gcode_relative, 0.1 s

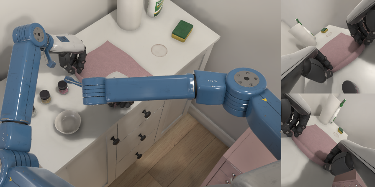R 635 295 823, 1 0 -100, 84 -55 1, 0, tips 22 56 177, 29 78 178, 5 75 178, -18 71 173, -39 74 155. L 777 452 822, -4 -5 -100, -63 77 -1, 0, tips 21 -55 176, 32 -75 179, 6 -77 177, -18 -70 173, -39 -73 155. Camera -27 276 1908, 54 -7 -84, 0 -100 8

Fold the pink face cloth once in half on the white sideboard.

T1 G91 G1 X0.4 Y-0.4 Z3.8 A0.3 B0.4 C0.0 S0.0
T2 G91 G1 X0.3 Y-0.6 Z3.6 A0.4 B0.5 C0.0 S0.0
